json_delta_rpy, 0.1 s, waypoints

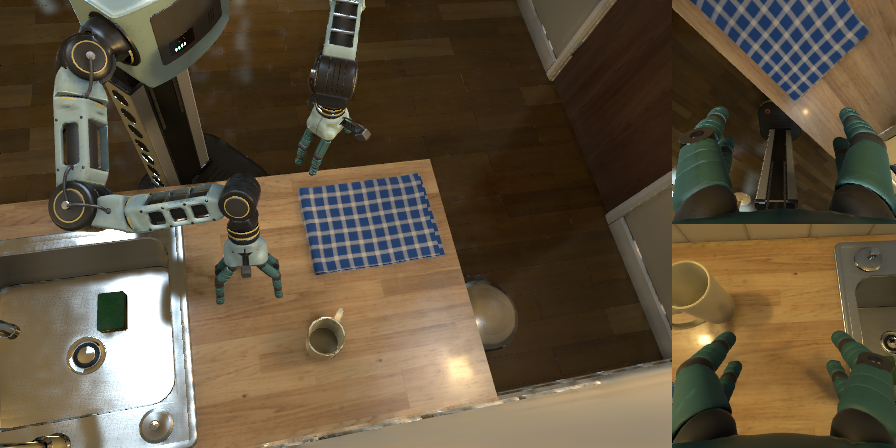R 556 -364 1038, 36 -40 -84, -74 -68 1, 100, tips 19 -58 131, 19 58 131, -19 58 131, -19 -58 131. L 503 -34 1124, 0 0 -100, 0 -100 0, 112, tips 19 66 131, 19 -66 131, -19 -66 131, -19 66 131. Camera 764 -554 2048, -13 38 -92, 82 56 11

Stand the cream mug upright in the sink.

{"right": {"position": {"x": 82.2, "y": 40.0, "z": 6.5}, "rotation": {"roll": -4.0, "pitch": -4.1, "yaw": 0.7}, "thumb": {"thumb_x": 0.0, "thumb_y": -0.3, "thumb_z": 0.0}, "index": {"index_x": 0.0, "index_y": 0.3, "index_z": -0.1}, "middle": {"middle_x": 0.0, "middle_y": 0.3, "middle_z": -0.1}, "ring": {"ring_x": 0.0, "ring_y": -0.3, "ring_z": -0.1}}, "left": {"position": {"x": -0.3, "y": -0.8, "z": 0.2}, "rotation": {"roll": -0.1, "pitch": 0.0, "yaw": 0.0}}}
